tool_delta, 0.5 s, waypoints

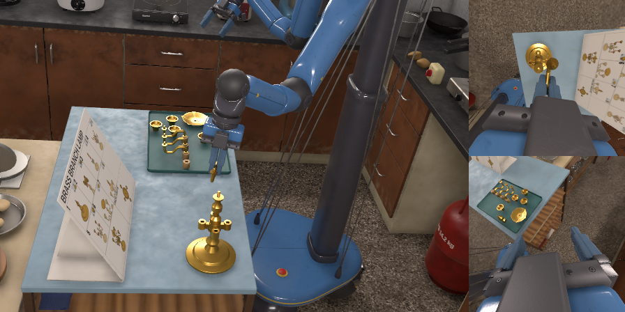R 15 862 2132, -50 67 -55, -74 0 67, 94. L 49 829 1148, -9 99 -14, -99 -7 14, 8. Base. Camera 1126, 7 56 82, 99 -12 0

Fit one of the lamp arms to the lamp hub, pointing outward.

R500500500 L547466591509490476497 B500500500
